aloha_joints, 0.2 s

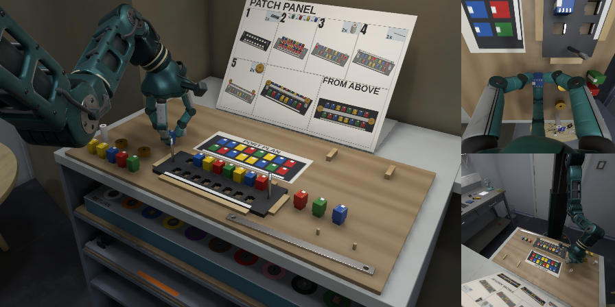R joints 2 36 73 -33 -85 -128, 602 -74 45, -1 0 -100, -53 85 0, 15, tips 0 -18 152, 15 9 151, -11 6 149. Torso joints 709. Base. Camera -178 -289 464, 86 9 -51, 10 -99 0
[0.028, 0.620, 1.273, -0.569, -1.481, -2.226, 0.10, 0.000, -0.018, 0.152, 0.015, 0.009, 0.151, -0.011, 0.006, 0.149, 0.709, 0.000, 0.000, 0.000]

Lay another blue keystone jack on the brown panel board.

[0.028, 0.611, 1.248, -0.571, -1.449, -2.205, 0.00, 0.000, -0.006, 0.145, 0.002, -0.002, 0.143, -0.004, 0.001, 0.145, 0.709, 0.000, 0.000, 0.000]
